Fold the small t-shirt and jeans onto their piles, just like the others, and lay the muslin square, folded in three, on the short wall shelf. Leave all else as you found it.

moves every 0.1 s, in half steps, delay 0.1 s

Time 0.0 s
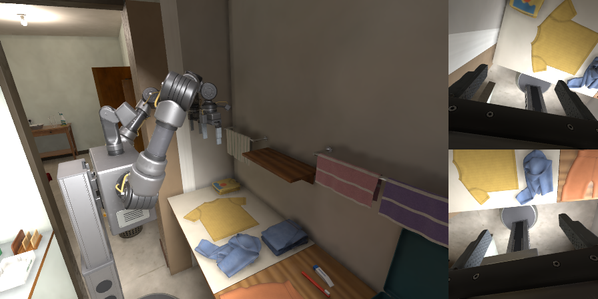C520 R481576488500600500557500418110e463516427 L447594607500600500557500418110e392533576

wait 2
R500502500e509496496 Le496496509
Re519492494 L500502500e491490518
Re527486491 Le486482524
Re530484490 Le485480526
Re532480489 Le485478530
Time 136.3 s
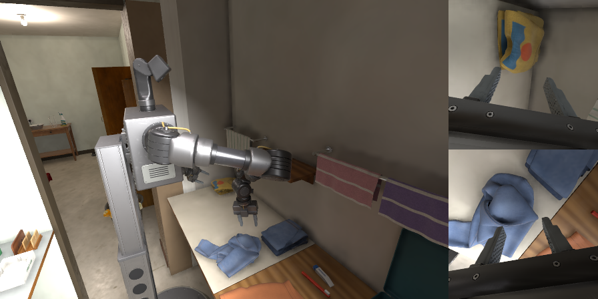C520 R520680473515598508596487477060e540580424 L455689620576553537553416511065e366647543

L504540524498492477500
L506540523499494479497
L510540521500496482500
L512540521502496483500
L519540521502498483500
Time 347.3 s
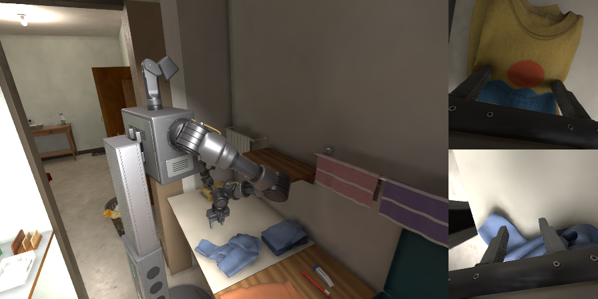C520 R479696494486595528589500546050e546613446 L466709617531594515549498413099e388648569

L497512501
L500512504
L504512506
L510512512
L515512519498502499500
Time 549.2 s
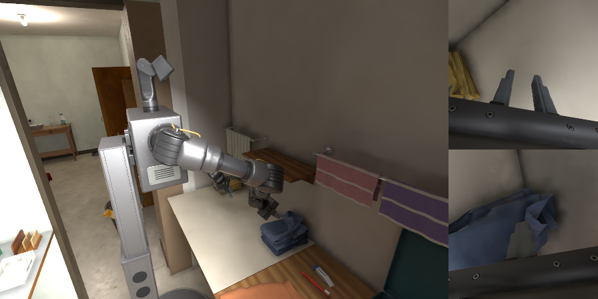C520 R563695505562574527565433535000e537601437 L501691563543585530479541411030e414637588

R504522497496504498500
R506524496495502497500
R508522497495502497500
R511518496496502498500
R513514497496502498500
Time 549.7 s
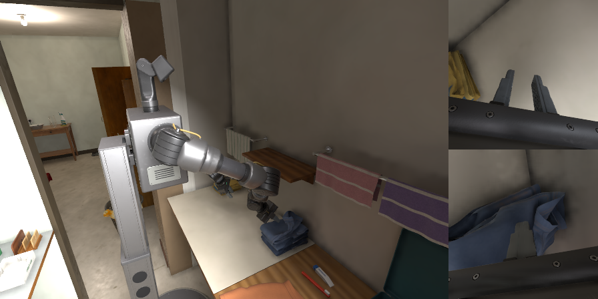C520 R564700505564574522565433536000e534604440 L501691563543585530479541411030e414637588

R517508497
R520502496499502497500
R523498494
R525498495
R530498495500502500500
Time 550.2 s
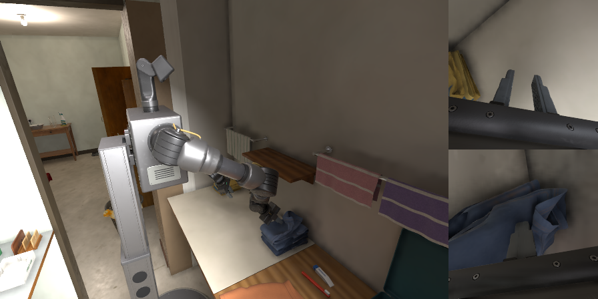C520 R569702504565573520565433536000e533605441 L501691563543585530479541411030e414637588

R530498493
R531498491498504499500e502492505
R532498489
R531498491
R533496492
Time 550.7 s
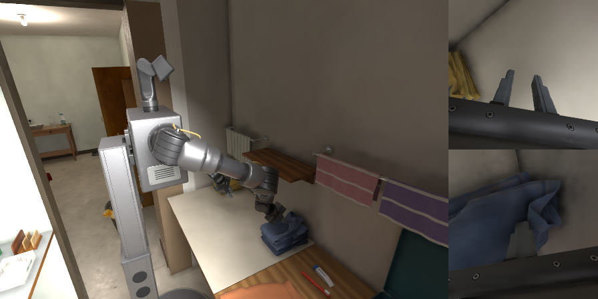C520 R576701502566573518565433535000e534604442 L501691563543585530479541411030e414636588

R533496492
R533498492
R537498489
R538498490
R538496490
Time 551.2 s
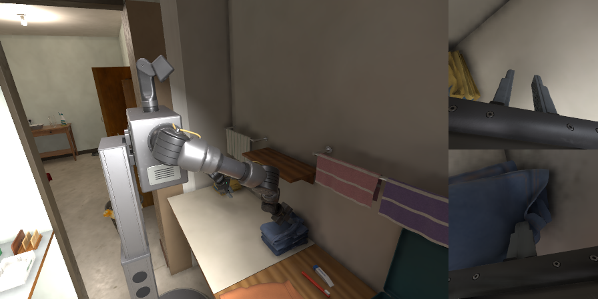C520 R585701500566573518565433535000e534603441 L501691563543585530479541411030e414636588

R534498490
R531498491
R528498494
R521498495
R516496495
